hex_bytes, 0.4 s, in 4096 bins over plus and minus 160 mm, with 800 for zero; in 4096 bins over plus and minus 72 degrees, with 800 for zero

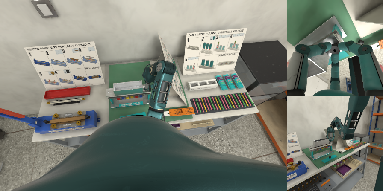R 32 660 416, -10 99 -1, 54 5 -84, 18, tips 0 -18 150, 14 8 150, -15 9 151. Base. Head -7 62. Camera 824, 0 88 47, 100 0 0

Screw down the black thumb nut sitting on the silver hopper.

7FF8017FA8057FF813DED8007398599138968A36D78A88B5800800800800800
